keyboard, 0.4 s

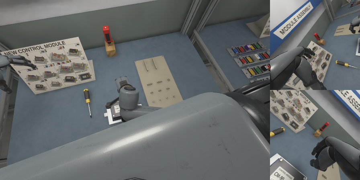R -70 604 266, 1 100 10, -32 -9 94, 14, tips 17 32 123, 25 62 125, 6 61 124, -13 40 66. L -459 417 238, 0 100 0, -34 0 -94, 96, tips 17 16 120, 29 -109 121, 6 -110 123, -18 -110 119. Base. Head -20 66. Camera 1637, 0 92 40, 100 0 0

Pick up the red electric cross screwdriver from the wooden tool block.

L> a1 B 73 2 2.5
